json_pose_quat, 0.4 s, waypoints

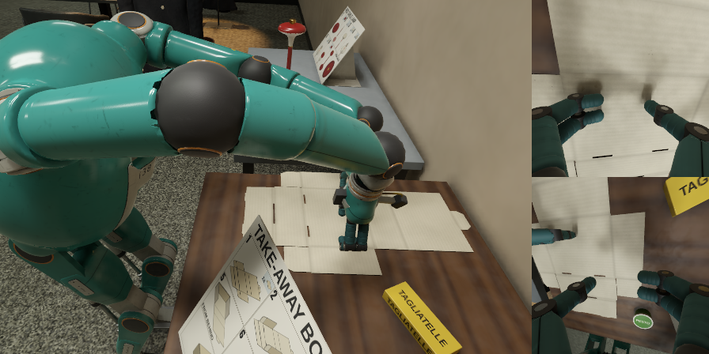R 591 -160 116, -1 24 -97, 3 -97 -24, 54, tips 0 -42 142, 12 29 131, -12 29 131. L 650 28 15, 0 -14 -99, 3 -99 14, 52, tips 0 41 141, 12 -28 131, -12 -28 131. Base. Camera 418 -649 637, 1 78 -63, 100 3 5
{"right": {"position": [0.591, -0.160, 0.116], "rotation": [0.121, -0.993, -0.013, 0.002], "gripper": 0.054, "thumb": [0.000, -0.042, 0.142], "index": [0.012, 0.029, 0.131], "middle": [-0.012, 0.029, 0.131]}, "left": {"position": [0.650, 0.028, 0.015], "rotation": [0.071, 0.997, 0.014, -0.003], "gripper": 0.052, "thumb": [0.000, 0.041, 0.141], "index": [0.012, -0.028, 0.131], "middle": [-0.012, -0.028, 0.131]}, "base": [0.000, 0.000, 0.000]}

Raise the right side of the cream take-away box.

{"right": {"position": [0.593, -0.159, 0.107], "rotation": [0.121, -0.993, -0.014, 0.001], "gripper": 0.029, "thumb": [0.000, -0.026, 0.130], "index": [0.012, 0.018, 0.131], "middle": [-0.012, 0.018, 0.131]}, "left": {"position": [0.649, 0.029, -0.003], "rotation": [0.071, 0.997, 0.014, -0.002], "gripper": 0.029, "thumb": [0.000, 0.026, 0.129], "index": [0.012, -0.018, 0.131], "middle": [-0.012, -0.018, 0.131]}}
